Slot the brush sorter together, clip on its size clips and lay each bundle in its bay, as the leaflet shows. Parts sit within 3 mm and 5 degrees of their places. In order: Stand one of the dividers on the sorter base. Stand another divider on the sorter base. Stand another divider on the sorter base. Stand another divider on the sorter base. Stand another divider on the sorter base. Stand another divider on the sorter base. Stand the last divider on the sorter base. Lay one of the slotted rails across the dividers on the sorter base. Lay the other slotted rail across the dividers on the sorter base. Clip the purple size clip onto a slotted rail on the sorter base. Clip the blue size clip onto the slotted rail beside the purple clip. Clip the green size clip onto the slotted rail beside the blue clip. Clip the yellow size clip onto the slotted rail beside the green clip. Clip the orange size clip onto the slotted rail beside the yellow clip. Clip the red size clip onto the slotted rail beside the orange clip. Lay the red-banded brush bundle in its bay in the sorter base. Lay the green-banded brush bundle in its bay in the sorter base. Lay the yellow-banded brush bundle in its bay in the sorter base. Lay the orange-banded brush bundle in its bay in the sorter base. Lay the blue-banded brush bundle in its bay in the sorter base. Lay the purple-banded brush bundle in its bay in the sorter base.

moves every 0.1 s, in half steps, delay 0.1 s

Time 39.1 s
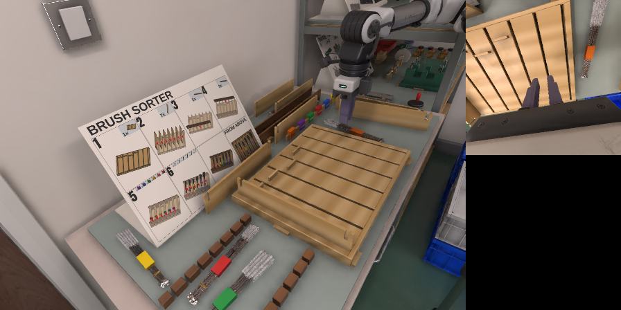C535 R570593416500600499566501575017e652536451

R563500581502500499497
R563500581502500499507
R563500581
R563500581
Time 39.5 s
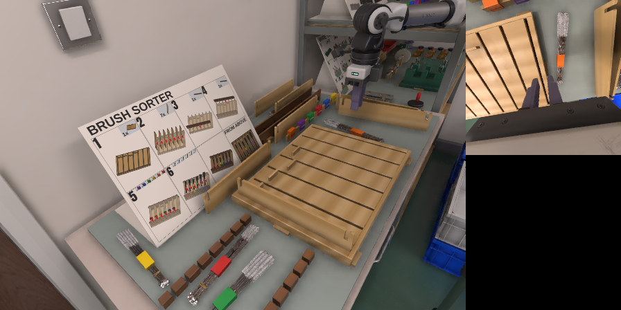C535 R584593433500600500566500575015e672542443

R561500582
R561500582
R560502580
R560502578
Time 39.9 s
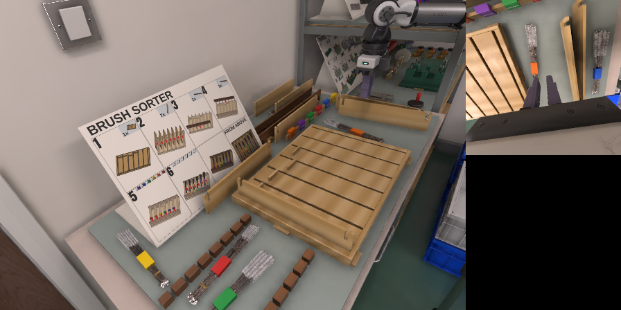C535 R599593453500600500566500575014e686547433

R559502573
R551514564
R539526554
R523538533
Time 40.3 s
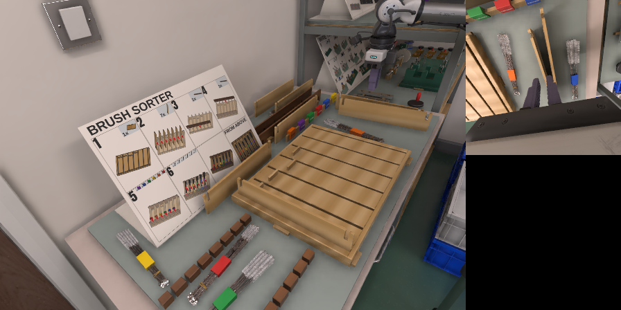C535 R609596466500600500566500575014e691550429

R512542516
R504534505
R501524502
R500512500
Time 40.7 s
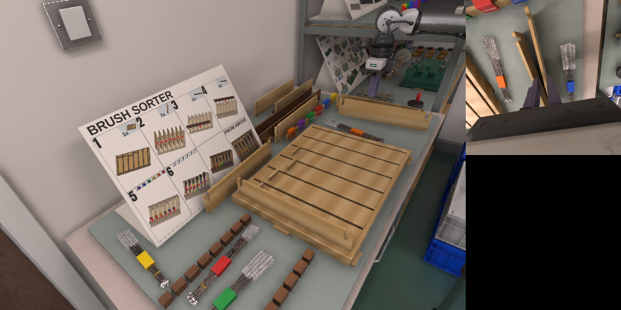C535 R611603469500600500566500575014e691553428

hold
hold
R500512500
R500524500
